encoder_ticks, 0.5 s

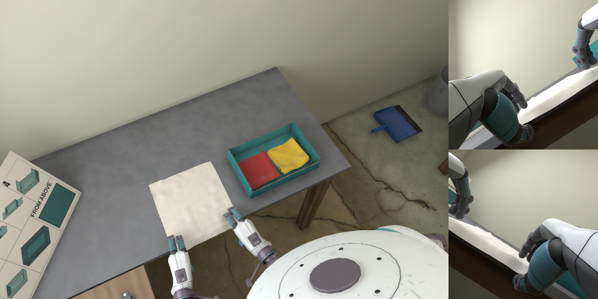R joints 23 40 -61 117 -73 -62 98, 516 -77 745, 76 4 -64, 64 2 76, 37, tips 22 28 153, 30 85 155, 6 86 154. L joints 39 54 -78 117 -70 -59 113, 533 128 745, 74 -17 -65, -64 15 -76, 37, tips 22 -28 153, 30 -85 155, 6 -86 154. Torso joints 482. Base. Camera 112 144 2007, 46 -24 -85, -51 -86 -4
2305,2500,1352,3380,1217,1348,3167,37,22,28,153,30,85,155,6,86,154,2496,2662,1160,3381,1246,1380,3330,37,22,-28,153,30,-85,155,6,-86,154,482,0,0,2048

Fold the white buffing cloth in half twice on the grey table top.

2299,2503,1352,3391,1216,1344,3162,20,21,37,153,30,76,155,6,76,154,2492,2667,1161,3391,1246,1376,3327,19,22,-38,153,30,-76,155,6,-76,154,482,0,0,2048
